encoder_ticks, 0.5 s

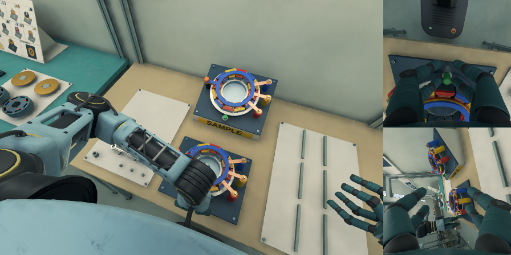R joints 12 104 -66 116 -150 -46 26, 365 -288 1065, 53 80 -26, -14 -22 -97, 69, tips 19 -43 131, 19 43 131, -19 42 131, -19 -42 131. L joints 55 33 -100 134 49 -91 20, 221 60 949, 0 0 -100, -11 99 0, 18, tips 19 17 131, 19 -17 131, -19 -18 131, -19 18 131. Torso joints 843. Base. Camera 118 25 1530, 51 21 -83, 38 -93 0
2187,3227,1296,3370,340,1522,2349,69,19,-43,131,19,43,131,-19,42,131,-19,-42,131,2673,2422,911,3570,2602,1015,2275,18,19,17,131,19,-17,131,-19,-18,131,-19,18,131,843,0,0,2048

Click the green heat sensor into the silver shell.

2187,3227,1296,3370,339,1522,2349,69,19,-43,131,19,42,131,-19,43,131,-19,-43,131,2691,2425,932,3595,2634,993,2283,28,19,22,131,19,-22,131,-19,-22,131,-19,23,131,843,0,0,2048
